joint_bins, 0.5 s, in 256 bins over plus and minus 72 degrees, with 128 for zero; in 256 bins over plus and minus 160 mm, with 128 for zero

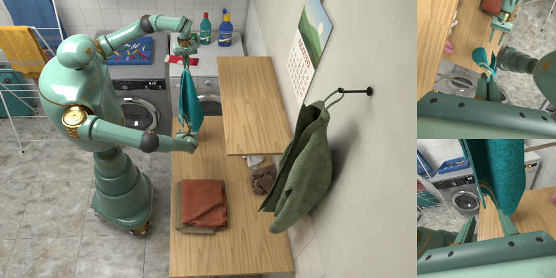R joints 88 18 -137 67 6 52 41, 481 -22 1065, -10 86 -50, 99 12 0, 50. L joints 108 25 -78 74 152 -130 21, 497 121 1408, 3 -17 -98, -99 -17 0, 3. Torso joints 527. Base. Camera 500 -1131 2450, 6 60 -80, 100 -6 3

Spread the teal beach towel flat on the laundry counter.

127 127 130 127 125 128 130 116 128 128 128 128 128 128 128 0 128 128 128 128
